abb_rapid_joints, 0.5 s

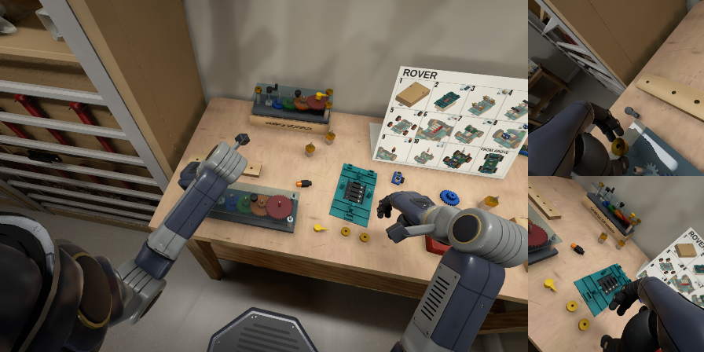R joints -24 3 38 125 16 -94 -24, 399 -219 144, 0 0 -100, 97 26 0, 36, tips 15 21 124, 24 72 126, 6 72 125, -10 40 66, -21 39 59. L joints 38 19 -59 101 -22 -111 83, 436 258 84, 0 0 -100, -31 -95 0, 27, tips 13 -26 124, 24 -68 125, 6 -68 124, -10 -43 56, -22 -42 51. Torso joints 655. Base. Head 12 55. Camera 103 15 685, 56 12 -82, 21 -98 0
T_ROB_R: MoveAbsJ [-23.7,2.7,38.4,125.1,15.8,-94.1,-24.4], vmax, fine, tool0;
T_ROB_R: g_MoveTo 36.0;
T_ROB_R: Set_thumb [14.9,21.1,124.3];
T_ROB_R: Set_index [23.8,72.0,125.5];
T_ROB_R: Set_middle [5.8,72.2,125.4];
T_ROB_R: Set_ring [-9.7,40.1,66.1];
T_ROB_R: Set_little [-20.8,38.7,59.3];
T_ROB_L: MoveAbsJ [38.1,19.5,-59.1,101.0,-22.0,-110.7,83.2], vmax, fine, tool0;
T_ROB_L: g_MoveTo 27.2;
T_ROB_L: Set_thumb [13.4,-25.7,124.2];
T_ROB_L: Set_index [23.8,-68.2,125.2];
T_ROB_L: Set_middle [6.2,-67.7,124.4];
T_ROB_L: Set_ring [-10.0,-42.6,56.2];
T_ROB_L: Set_little [-21.8,-41.7,51.0];
Set_torso [654.7];
Set_base [0.0,0.0,0.0];
Set_head [12.0,55.0];

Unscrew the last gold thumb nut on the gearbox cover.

T_ROB_R: MoveAbsJ [-23.7,2.7,38.4,125.2,15.8,-94.2,-24.4], vmax, fine, tool0;
T_ROB_R: Set_thumb [14.8,20.5,124.4];
T_ROB_R: Set_index [23.7,71.8,125.0];
T_ROB_R: Set_ring [-9.7,40.1,66.2];
T_ROB_R: Set_little [-20.7,38.7,59.3];
T_ROB_L: MoveAbsJ [56.3,9.5,-67.5,109.5,-22.7,-93.2,54.8], vmax, fine, tool0;
T_ROB_L: g_MoveTo 29.3;
T_ROB_L: Set_thumb [14.5,-24.6,124.2];
T_ROB_L: Set_index [23.8,-68.7,125.2];
T_ROB_L: Set_middle [6.2,-68.9,125.4];
T_ROB_L: Set_ring [-9.9,-40.3,62.3];
T_ROB_L: Set_little [-21.0,-39.8,57.6];
Set_head [11.9,55.0];
